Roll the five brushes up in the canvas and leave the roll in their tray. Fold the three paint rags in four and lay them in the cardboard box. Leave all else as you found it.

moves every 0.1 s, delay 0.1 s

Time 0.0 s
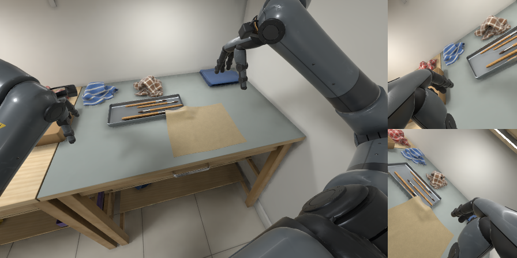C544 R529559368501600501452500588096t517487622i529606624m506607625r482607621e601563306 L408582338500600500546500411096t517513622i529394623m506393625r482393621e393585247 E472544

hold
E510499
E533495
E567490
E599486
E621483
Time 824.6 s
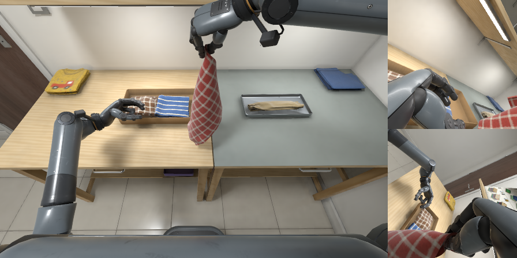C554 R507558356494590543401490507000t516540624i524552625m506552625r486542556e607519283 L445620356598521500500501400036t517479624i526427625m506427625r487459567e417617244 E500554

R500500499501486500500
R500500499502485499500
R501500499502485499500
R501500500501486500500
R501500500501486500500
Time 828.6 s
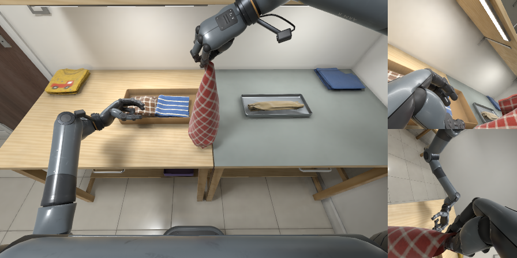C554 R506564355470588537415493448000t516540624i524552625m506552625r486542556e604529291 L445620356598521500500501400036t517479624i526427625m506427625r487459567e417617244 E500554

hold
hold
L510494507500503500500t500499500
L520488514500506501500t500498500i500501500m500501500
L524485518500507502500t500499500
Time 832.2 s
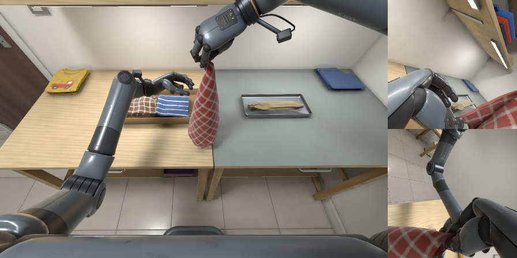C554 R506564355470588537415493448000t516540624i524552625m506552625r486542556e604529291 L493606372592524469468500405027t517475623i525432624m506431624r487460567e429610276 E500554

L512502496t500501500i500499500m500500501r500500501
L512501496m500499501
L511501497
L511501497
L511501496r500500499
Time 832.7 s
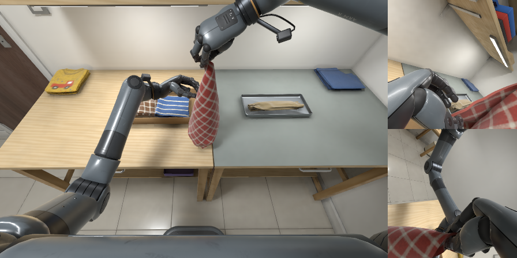C554 R506564355470588537415493448000t516540624i524552625m506552625r486542556e604529291 L500607370592524470469500405026t517474623i525432625m506431625r487460567e431611275 E500554

L511501496
L510501496e500500498
L506500497e497499499
L502500499
L500500500
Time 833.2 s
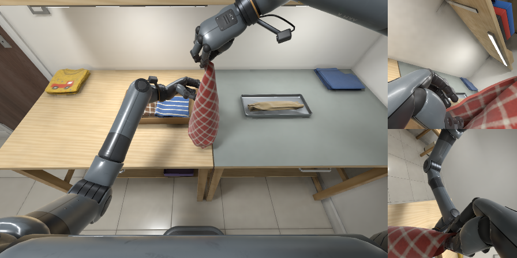C554 R506564355470588537415493448000t516540624i524552625m506552625r486542556e604530291 L505608368592524470469500405027t517474623i525432625m506431625r487460566e432612274 E500554

Lt500498500i500503500m500504499
Lt500497500i500502500m500503499
Lt501486497i499507498m500507497r500500498
Lt500499500i500501500m500501500r500500501
Lt500492498i500505499m500504499r500500499
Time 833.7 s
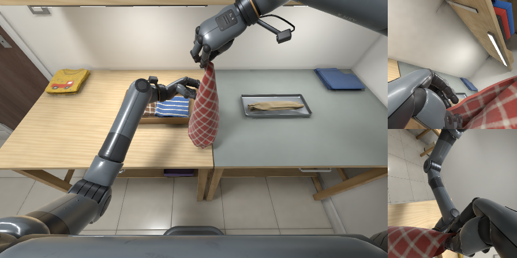C554 R506565355470588537415493448000t516540624i524552625m506552625r486542556e604530291 L505608368592524470469500405014t518467622i525436624m506436623r487460565e432612274 E500554

Lt499504502i500499501m500499502r500500501
Lt500500501i500501500m500501500
Lt501487496i499507498m500507498r500500499
Lt500498500i500501500m500501500r500500501
Lt501489497i500505499m500505499r500500498
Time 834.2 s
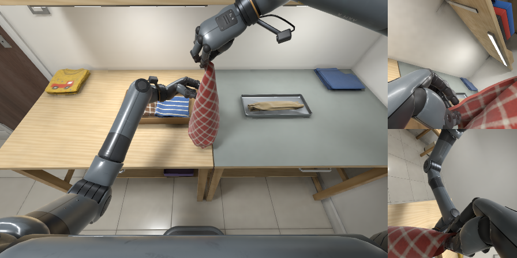C554 R506564355470588537415493448000t516540624i524552625m506552625r486542556e604530291 L505608368592524470469500405004t517461621i525441623m506441623r487460566e432612274 E500554

Lt501492497i500504499m500504498r500500497
Lt503480491i499511496m500510495
Lt504475487i499514494m500512494r500500497
Lt504475487i499515494r500500497
Lm500510495
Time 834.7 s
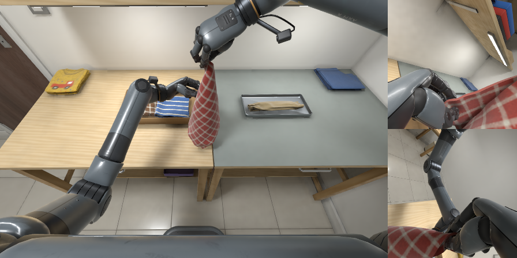C554 R506564355470588537415493448000t516540624i524552625m506552625r486542556e604530291 L505608368592524470469500405000t518456620i525441623m506445621r487460562e432612274 E500554

Lt504475487i499516494m500511495r500500497
hold
Li499517494r500499497
Lt504474486i499518493m500512494
Lt504473486
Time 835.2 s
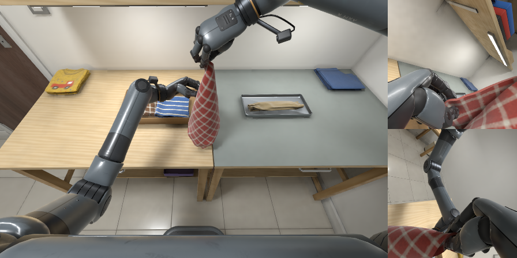C554 R506565355470588537415493448000t516540624i524552625m506552625r486542556e604530291 L505608368592524470469500405000t518456621i525442624m506446622r487459558e432612274 E500554

Lr500499499
hold
Lm500512494r500499499
Li498519493
Lt504472485
Lm500513493
hold
Lt504471484i498519491m500513493
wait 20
R500499499499506500500 L498498498501500501500
R501499498498513500500 L495495497501499503500
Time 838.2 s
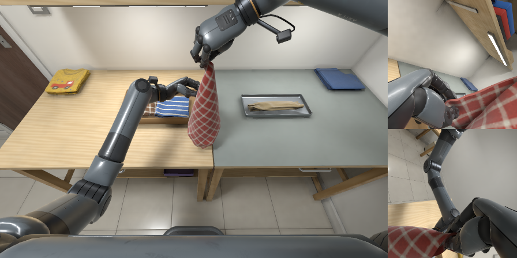C554 R506565355470588537415493448000t516540624i524552625m506552625r486542556e604530291 L505608368592524470469500405000t517457621i524442625m506447622r486457556e432612274 E500554

R501498497497516499500 L494493496501499504500
R501498496497516499500 L494492496501499504500
R501499497497515499500 L493493497501499504500
R501499498497515499500e504487490 L493494498501499504500
R501499498498516499500 L494494498501499504500
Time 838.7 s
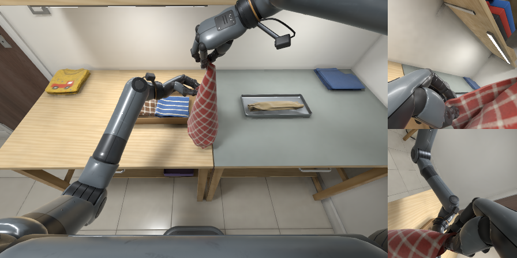C554 R507564354482590539404492473000t516540624i524552625m506552625r486542556e607525287 L502605367591531472471500404000t517457621i524442625m506447622r486457556e429612273 E500554

R501498497498516499500 L494494497501499504500
R501499497497516499500 L493493496501499504500
R501498498497516499500 L493494497502499504500
R501499498497516499500 L494495497501499504500
R502498498497516499500 L495494497501499504500
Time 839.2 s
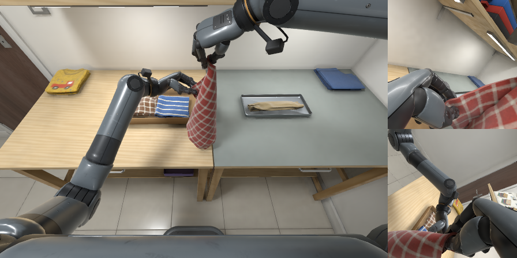C554 R509564353495592538400493503000t515539624i524552625m506552625r486542556e608520283 L498602365589538475473500404000t517457621i524442625m506447622r486457556e425611272 E500554

R502498498497516499500 L494494497501499504500
R502499497497516499500 L494493497501499504500
R501499498497516499500 L494494497501499503500
R501499498497516499500e496493500 L494493496502499504500
R501501497497515500500 L492493495501499506500
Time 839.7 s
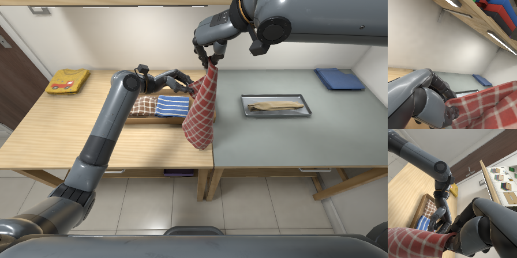C554 R511564352507594532405496532000t515539624i524551625m506552625r486542556e607517283 L495599364587545478475500403000t517457621i524442625m506447622r486457556e422611271 E500554

R502502496496515501500 L492491493501499507500
R503502497496515502500 L492490492501499508500
R503502497496515502500 L492491492501499508500
R503504497495516502500 L492491492500499508500
R503504497495516502500 L492492491500499508500
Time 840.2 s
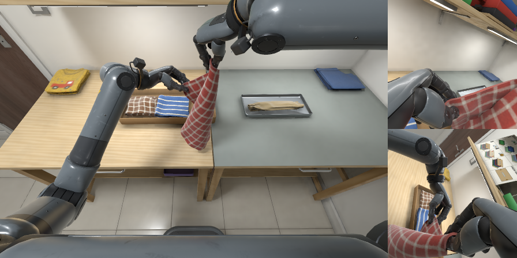C554 R512564350513597522418497558000t515539624i524551625m506552625r486542556e606515283 L491595360581556481477499403000t517456621i524442625m506447622r486457556e417609271 E500554

R503503497496515502500 L492492491501500508500
R503503497496515502500 L492492491501500508500
R503503496495515502500e496495502 L492491491501499508500
R503503496495515501500e495494502 L492491491501499508500
R503503497496515501500 L492491491500500508500
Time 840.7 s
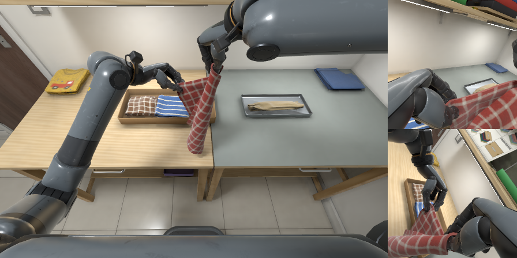C554 R514567347513599510438501579000t515539624i524551625m506553625r486542556e605515284 L486590356572568483479497402000t517456621i524442625m506447622r486457556e412606272 E500554

R503504497496516502500 L491491492500499508500
R504503497496516502500 L491491492501499508500
R504503496495515501500 L492492491501499508500
R504503495496510501500 L493493491500499508500
R504503495497506502500 L494494492499499508500
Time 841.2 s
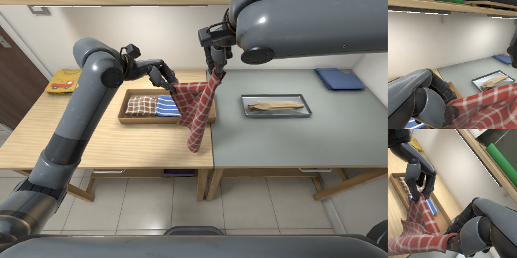C554 R516569345512599498463506593000t515539624i524551625m506553625r486542556e603513285 L481586351561578485482496402000t517456621i524442625m506447622r486457556e408602273 E500554

R505504495498505502500 L494495492498500508500
R505505495498505502500 L495496491498499508500
R505505495498505501500 L495496491499499508500
R505504495497505501500 L494495491499499508500
R504504494497504502500 L494495491499499509500
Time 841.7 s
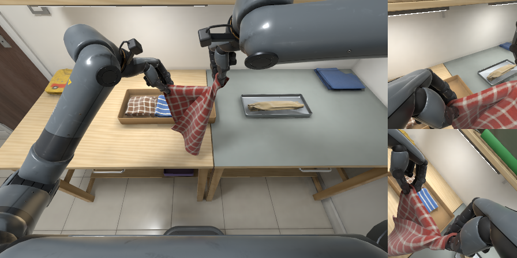C554 R519571342508599493473509596000t515539624i524551625m506553625r486542556e604514284 L478583346549586484485491402000t517456621i524442625m506447622r486457556e404597276 E500554

R504504494498504502500 L494496491498499509500
R505505494498505501500 L495495491498500508500
R506505495498505501500 L495495492499500508500
R505504495497505502500 L495495492499499508500e494487507
R504504495497505502500 L494496492498499508500e491484506
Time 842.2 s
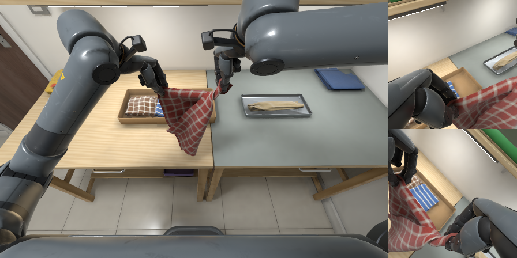C554 R521574338504599488481512597000t515539624i524551625m506553625r486542556e606515282 L474581342536592483488487402000t517456621i524442625m506447623r486457556e402592280 E500554

R504504495498505502500 L494495492498499508500e490482506
R505505496498504501500 L494496491499499508500e490482505
R506505496498504501500 L494495491499499508500e490482505
R506504495498505502500 L494496491499499508500e493482506
R505504495497505502500 L494496491499499508500e494481506
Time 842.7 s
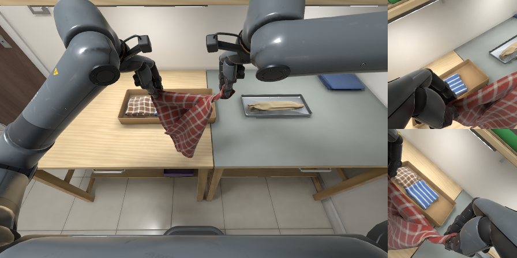C554 R523576336499599484488516598000t515539624i524551625m506553625r486542556e608516280 L471579337522596482492483402000t517456621i524442624m506447623r486457556e397584283 E500554

R505504495497505501500 L494495491499499508500e493481505
R505505495498505501500 L494495492498498508500e494480506
R505505495498504501500 L494495493498499508500e496482506
R504503497 L496496496e498488504
R503501499499501500500 L498498498500500502500
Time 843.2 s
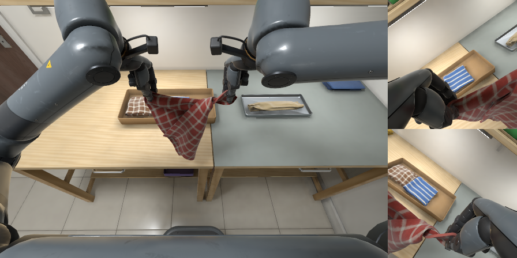C554 R525579333494598480496520598000t515539624i524551625m506553625r486542556e610516278 L468577333509598480497480402000t517456621i524442624m506447623r486457556e394574286 E500554

hold
hold
hold
hold
R501504502502500505500 L503495504501503502500e500490505
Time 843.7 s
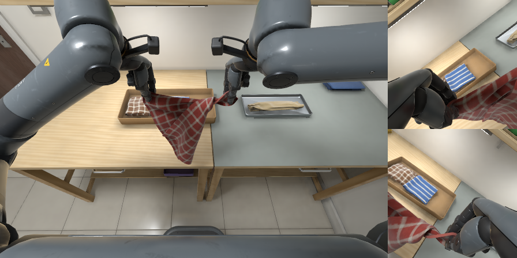C554 R525579332494598479497521598000t515539624i524551625m506553625r486542556e610517278 L468576332507598480497480402000t517456621i524442624m506447623r486457556e394573286 E500554

R500508504503501510500 L505491507501505504500e500476510
R501510506503501512500 L507489508501507506500e501475512
R501510506503501512500 L507489508502507505500e504480511
R498509504502500510500e512525495 L506491506502505504500e503484508
R497506502502500507500e513540500 L503494504501504502500e501487504
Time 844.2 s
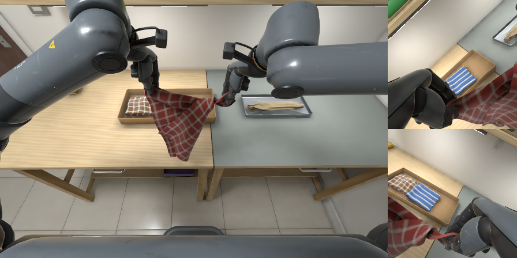C554 R525583335479596483496516599000t515539624i524551625m506553625r486542556e614520273 L470572335498598481490481402000t517456621i524442624m506447623r486457556e394563290 E500554

R500505502502501506500e512541499 L502496503501503502500e500489503
R501504503502501505500e508530496 L503496503501503502500e501490502
R500505502501500506500e506524496 L504495503501503502500e500489503
R499508503502501508500e507525492 L504493504501505503500e502484504
R500510504503501511500e508524488 L505491507501506505500e503478507
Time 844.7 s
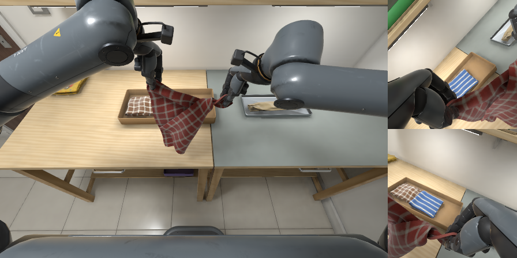C554 R524586336468594486495513599000t515539624i524551625m506553625r486542556e619538272 L472570337492598483485482403000t517456621i524442624m506447623r486457556e395557293 E500554

R500511505503501512500e508520485 L507490508502507505500e505475506
R500512506503501512500 L509489508502507505500e505475507
R499512508502501513500 L509491507503508505500e507480506
R498513510501500514500 L510494508504510505500e507487506
R497514511501500514500 L510496508505511505500
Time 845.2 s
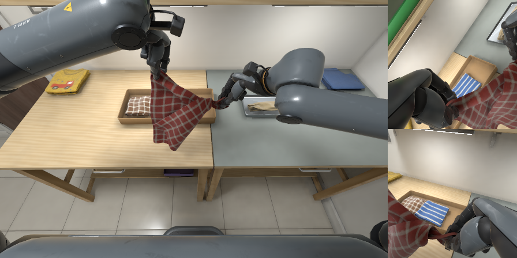C554 R522592340449585491494507600000t515539624i524551625m506553625r486542556e622548266 L475565341481597488474484405000t517456621i524442624m506447623r486457556e397546296 E500554

R496514511501500514500 L511496508505511505500
R495513511501500515500 L511494508505510505500
R495514512501500515500 L510495508505510504500
R496513512500500514500 L510495508505511504500
R496513511500500514500 L510496507505511505500
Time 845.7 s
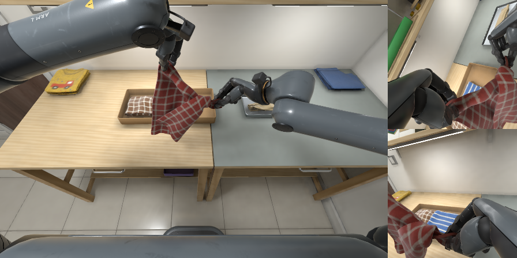C554 R519598346428569492492503600000t515539624i524551625m506553625r486542556e623557265 L481562346471596502457489410000t517456621i524442625m506447623r486457556e402543300 E500554

R495513511501500514500 L510495507505510505500
R495513511501500514500 L511495508505510505500
R496512511501500514500 L511495508505510505500
R495513511501500514500 L510494508505511505500
R495513511500500514500 L510495507505511504500
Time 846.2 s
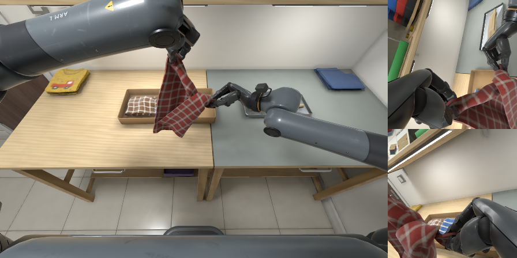C554 R515605352413548492491500600000t515539624i524551625m506553625r486542556e620567266 L486559351464592517442491419000t517456621i525442625m506447623r486457556e406541302 E500554

R495512511500500514500 L509496507505510504500
R497508507t505530486i499486494m500488492r500500502 L505496505503506503500
R500504502500501503500t503510495i500499498m500499497r500498506
R501501500t502495499i501509500m500507499r500499507
Rt502493499i501512500m500508500
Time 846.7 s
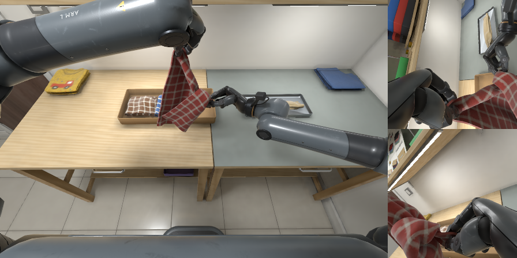C555 R513609356405531492491498600000t515539624i524552625m506554625r487542559e617569270 L490557355461588527432492427000t517456621i525442625m506447623r486457556e409540303 E500554

Rt502492500i501509499m500507500r500499505
Rt500495500i500504499m500503500
Rt500499500i500499499
Rt500497500i500502500m500503500r500500501
Rt500495500i500504500m500505500
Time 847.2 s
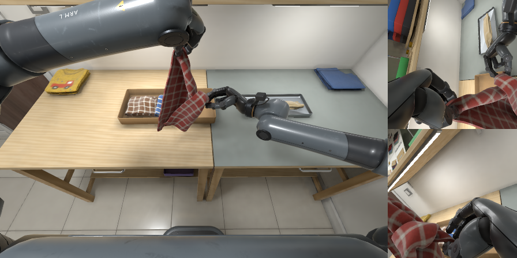C554 R513609356405531493492498600014t517532623i525563624m506562624r487540566e617570270 L490557354461588527432492427000t517456621i525442625m506447623r486457556e408540304 E500554

hold
hold
Rt500497500i500503500m500503500
Rt500493500i501506500m500507500
hold
